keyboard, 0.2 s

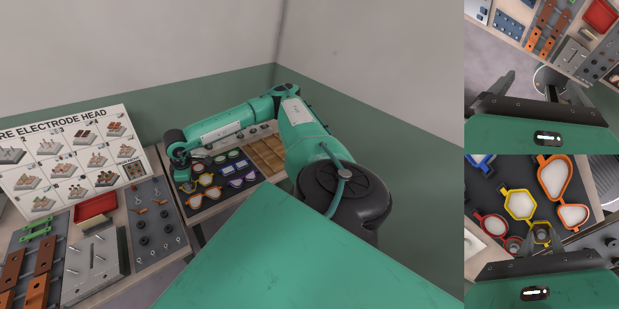R -165 550 379, 0 100 0, 11 0 -99, 32. L -483 291 6, 0 100 0, 65 0 76, 110. Base. Head -49 45. Camera 582, 0 71 70, 100 0 0

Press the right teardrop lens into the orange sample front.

R> r9
